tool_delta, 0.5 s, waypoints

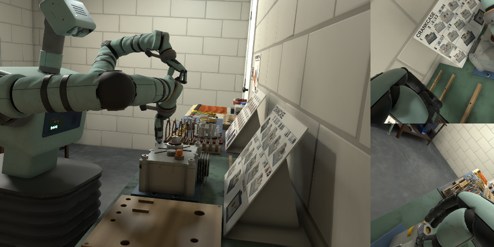R -75 263 1107, 0 100 0, -16 0 99, 22, tips 13 22 105, 18 56 105, 3 57 105. L -25 100 1289, 0 100 0, -89 0 46, 0, tips 18 -37 67, 14 -40 105, 5 -37 62. Camera 1241, 1 18 98, 100 -6 0

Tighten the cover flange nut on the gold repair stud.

R500500501500499561483t500510500i500490500m500491500 L500499500500500500500t500500500i500499500m500500500
